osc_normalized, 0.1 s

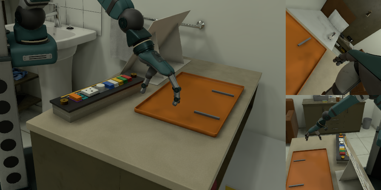R 333 -608 105, -6 -5 -100, 48 -88 2, 96, tips 15 -12 123, 24 106 124, 6 106 126. Base. Camera -97 -1274 475, 44 79 -43, 89 -46 6

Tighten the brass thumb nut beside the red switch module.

[-0.042, 0.064, 0.096, 0.008, -0.008, -0.013, -1.00, 0.000, 0.000, 0.000, 0.000, 0.000, 0.000, 0.000, 0.000, 0.000, 0.000, 0.000, 0.000]
